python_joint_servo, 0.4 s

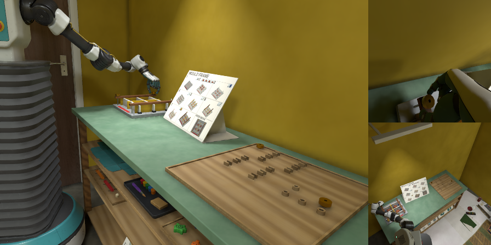R joints 31 40 48 -3 -84 89, 388 -692 874, 0 0 -100, -36 -93 0, 20, tips 15 22 124, 16 71 125, 7 44 65, -10 41 58, -23 41 51. Torso joints 395. Base. Camera -1259 -631 1126, 95 -16 -27, -16 -99 5
arm.servo_j([0.533, 0.699, 0.839, -0.060, -1.464, 1.555])
arm.gripper.move(0.020)
arm.move_thumb(0.015, 0.022, 0.124)
arm.move_index(0.016, 0.071, 0.125)
arm.move_middle(0.007, 0.044, 0.065)
arm.move_ring(-0.010, 0.041, 0.058)
arm.move_little(-0.023, 0.041, 0.051)
torso.move(0.395)
base.move(0.000, 0.000, 0.000)

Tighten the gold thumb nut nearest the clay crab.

arm.servo_j([0.095, 0.924, 1.250, 0.354, -1.107, 1.110])
arm.move_thumb(0.015, 0.022, 0.125)
arm.move_index(0.015, 0.071, 0.125)
arm.move_middle(0.006, 0.043, 0.074)
arm.move_ring(-0.010, 0.040, 0.063)
arm.move_little(-0.022, 0.039, 0.058)
base.move(0.000, 0.000, -0.001)
